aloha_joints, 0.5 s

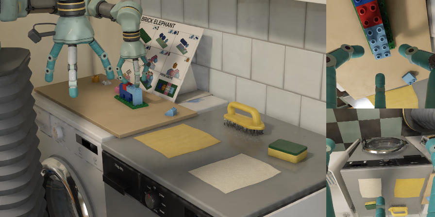R joints -22 126 26 111 -87 92 96, 400 -377 318, 0 0 -100, 0 100 0, 142, tips 0 -82 147, 71 41 147, -71 41 147. L joints 81 50 -87 98 -132 105 55, 516 298 112, 3 3 -100, 76 65 4, 60, tips 0 40 146, 32 -19 146, -32 -19 146. Torso joints 430. Base. Camera 554 -1562 664, 3 94 -34, 100 -4 -3
[1.420, 0.871, -1.521, 1.702, -2.298, 1.837, 0.966, 0.42, 0.000, 0.040, 0.146, 0.032, -0.019, 0.146, -0.032, -0.019, 0.146, -0.392, 2.199, 0.445, 1.944, -1.515, 1.607, 1.669, 1.00, 0.000, -0.082, 0.147, 0.071, 0.041, 0.147, -0.071, 0.041, 0.147, 0.430, 0.000, 0.000, 0.000]

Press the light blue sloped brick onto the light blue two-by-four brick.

[1.361, 0.718, -1.411, 1.484, -2.342, 1.918, 1.505, 0.44, 0.000, 0.040, 0.146, 0.033, -0.019, 0.146, -0.034, -0.020, 0.146, -0.391, 2.198, 0.445, 1.946, -1.515, 1.607, 1.670, 1.00, 0.000, -0.082, 0.147, 0.071, 0.041, 0.147, -0.071, 0.041, 0.147, 0.430, 0.000, 0.000, 0.000]
